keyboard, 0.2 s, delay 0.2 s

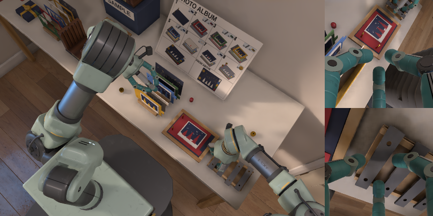R 250 967 235, 0 100 0, 76 0 -65, 41, tips 0 -29 147, 25 14 147, -25 14 147. L -17 767 442, 66 67 -34, 26 -63 -73, 19, tips 0 18 147, 15 -9 147, -15 -9 147. Base. Camera 1802, 2 91 42, 100 -2 0

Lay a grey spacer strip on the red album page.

R> a1 f4
